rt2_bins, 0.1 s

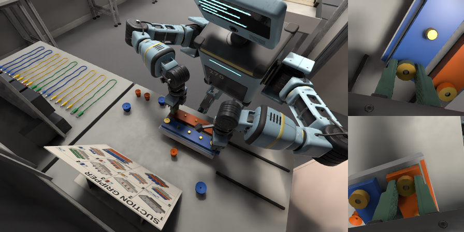R 433 -76 110, 0 -2 -100, -99 -12 0, 25. L 457 164 109, 0 0 -100, -86 -51 0, 27. Base. Camera 807 221 729, -45 -36 -82, -66 75 3

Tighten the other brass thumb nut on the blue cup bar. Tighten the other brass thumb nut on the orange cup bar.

0 128 128 128 128 128 128 219 128 128 128 128 128 128 217 128 128 128
